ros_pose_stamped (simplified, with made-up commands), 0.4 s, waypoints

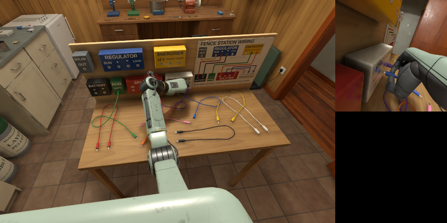R 200 755 98, 31 42 -85, 94 0 34, 0, tips 22 42 128, 25 67 130, 8 53 80, -13 49 72. Base. Head 83 48. Camera 40 78 682, 8 66 -74, 99 -12 0
pose: {position: {x: 0.2002, y: 0.7546, z: 0.0979}, orientation: {x: -0.652, y: -0.708, z: -0.270, w: 0.031}}
gripper: {position: 0.0000}
thumb: {thumb_x: 0.0224, thumb_y: 0.0424, thumb_z: 0.1279}
index: {index_x: 0.0246, index_y: 0.0674, index_z: 0.1300}
middle: {middle_x: 0.0085, middle_y: 0.0526, middle_z: 0.0797}
ring: {ring_x: -0.0133, ring_y: 0.0494, ring_z: 0.0717}
base: {forward: 0.0000, left: 0.0000, turn_left: 0.000}
head: {pan: 1.452, tilt: 0.839}

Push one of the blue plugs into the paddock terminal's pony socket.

pose: {position: {x: 0.2004, y: 0.7607, z: 0.0987}, orientation: {x: -0.651, y: -0.708, z: -0.270, w: 0.031}}
thumb: {thumb_x: 0.0245, thumb_y: 0.0561, thumb_z: 0.1207}
index: {index_x: 0.0276, index_y: 0.0534, index_z: 0.1217}
middle: {middle_x: 0.0085, middle_y: 0.0531, middle_z: 0.0768}
ring: {ring_x: -0.0133, ring_y: 0.0506, ring_z: 0.0682}
